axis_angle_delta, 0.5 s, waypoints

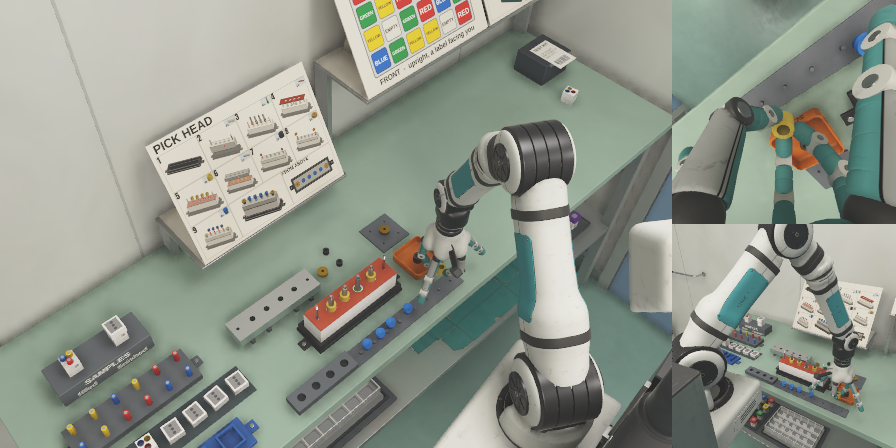R 431 -285 74, 0 0 -100, 99 -14 0, 16, tips 0 -15 146, 101 -33 139, 9 12 146, -10 14 145, -101 -33 139. Camera -5 597 1409, 41 -48 -78, -76 -65 0

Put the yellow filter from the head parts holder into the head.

position: 5.3 7.8 6.7; rotation: 0.63 0.68 0.37 0.2; gripper: 0.1; thumb: 0.0 1.0 -0.6; index: -0.1 0.0 0.1; middle: -0.6 -0.8 -0.5; ring: 0.5 -0.7 -0.5; little: 0.7 0.3 0.4
